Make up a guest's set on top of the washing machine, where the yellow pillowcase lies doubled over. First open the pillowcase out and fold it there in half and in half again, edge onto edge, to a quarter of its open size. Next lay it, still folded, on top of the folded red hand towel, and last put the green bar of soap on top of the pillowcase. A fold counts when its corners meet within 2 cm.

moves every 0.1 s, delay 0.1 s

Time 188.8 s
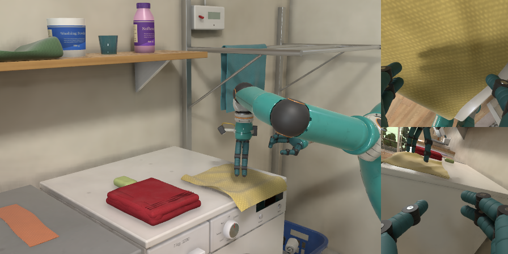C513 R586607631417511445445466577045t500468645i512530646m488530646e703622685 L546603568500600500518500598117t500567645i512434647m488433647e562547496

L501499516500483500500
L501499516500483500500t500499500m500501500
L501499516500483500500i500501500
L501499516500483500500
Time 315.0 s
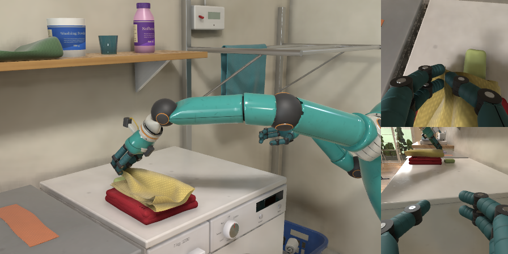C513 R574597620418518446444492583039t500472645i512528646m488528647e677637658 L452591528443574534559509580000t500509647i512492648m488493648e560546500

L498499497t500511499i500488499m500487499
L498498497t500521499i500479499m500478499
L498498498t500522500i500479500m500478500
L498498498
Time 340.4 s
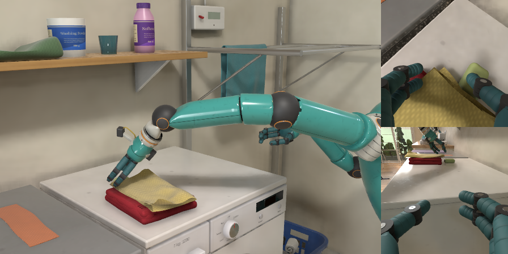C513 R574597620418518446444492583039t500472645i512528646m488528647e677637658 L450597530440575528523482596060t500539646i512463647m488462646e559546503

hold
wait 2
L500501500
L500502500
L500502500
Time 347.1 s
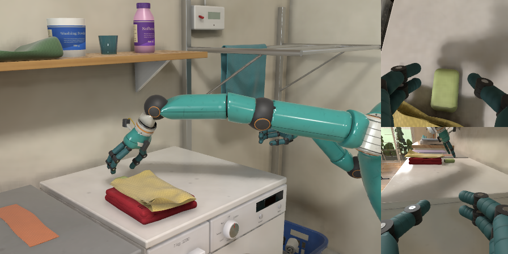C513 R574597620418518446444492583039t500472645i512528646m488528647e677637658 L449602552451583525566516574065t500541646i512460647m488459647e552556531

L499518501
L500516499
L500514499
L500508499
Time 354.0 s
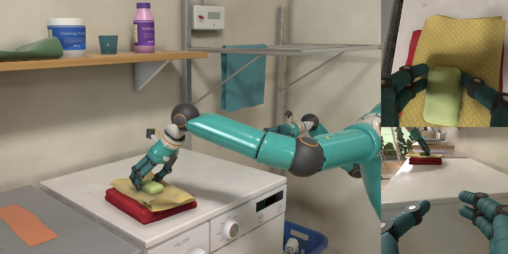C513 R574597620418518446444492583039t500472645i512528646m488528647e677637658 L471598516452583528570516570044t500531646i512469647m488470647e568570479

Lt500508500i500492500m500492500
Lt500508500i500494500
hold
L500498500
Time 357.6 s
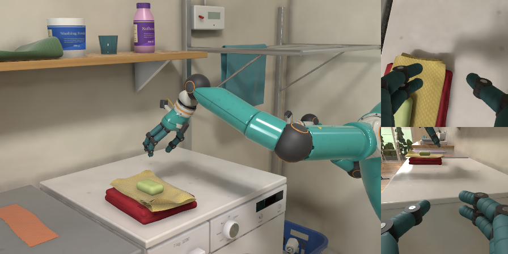C513 R574597620418518446444492583039t500472645i512528646m488528647e677637658 L484581546449580530568517571063t500540646i512461647m488461647e565567484

L543493514506499507500t500503500i500496500m500496500
L543493515505499506500t500509500i500491500m500491500
L542493515505499506500t500504500i500496500m500496500
L543493516506499506500t500512500i500488500m500488500
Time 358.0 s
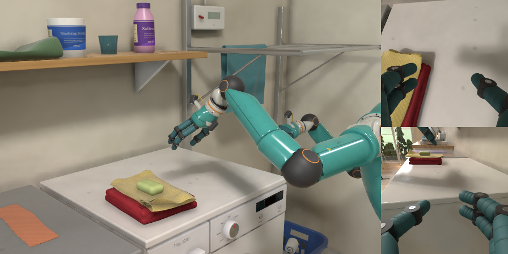C513 R574597620418518446444492583039t500472645i512528646m488528647e677637658 L502578552440572536565518574080t500549646i512452647m488452647e569578478

L540494515505499505500
L524497509503499503500
L508499503
hold
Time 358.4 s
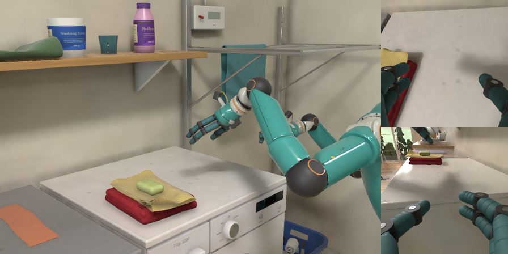C513 R574597620418518446444492583039t500472645i512528646m488528647e677637658 L513576556436566538563518576097t500558646i512443647m488443647e571582477

hold
hold
hold
hold
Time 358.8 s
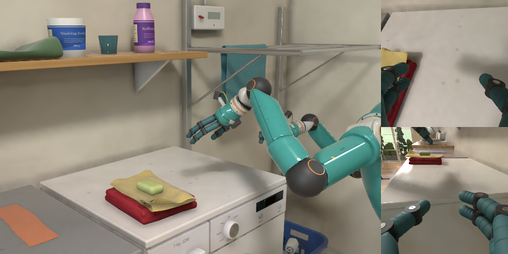C513 R574597620418518446444492583039t500472645i512528646m488528647e677637658 L513576556436567538563518575098t500558646i512443647m488443647e570582477

hold
hold
hold
hold
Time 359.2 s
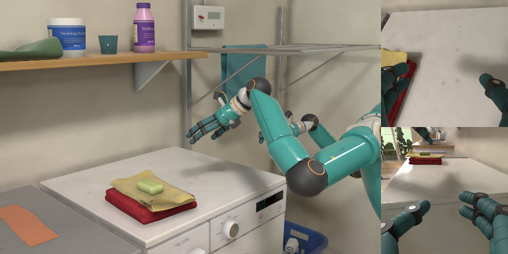C513 R574597620418518446444492583039t500472645i512528646m488528647e677637658 L513576556436567538563518575098t500558646i512443647m488443647e570582477

done
